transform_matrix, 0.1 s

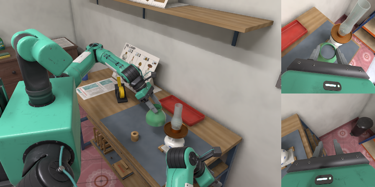R 598 -221 168, 70 4 -71, 5 -100 0, 37. L 512 191 213, 55 -36 -75, -54 -84 1, 54. Camera 220 -636 821, 21 83 -52, 97 -24 1
right matrix: 0.710 0.053 0.702 0.598 0.035 -0.999 0.040 -0.221 0.704 -0.003 -0.711 0.168; gripper: 0.037
left matrix: 0.632 -0.544 0.553 0.512 -0.404 -0.839 -0.364 0.191 0.662 0.006 -0.750 0.213; gripper: 0.054

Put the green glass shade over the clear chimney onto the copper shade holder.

right matrix: 0.710 0.053 0.702 0.598 0.035 -0.999 0.040 -0.221 0.704 -0.004 -0.711 0.168
left matrix: 0.631 -0.544 0.553 0.512 -0.404 -0.839 -0.364 0.191 0.662 0.006 -0.749 0.216; gripper: 0.048
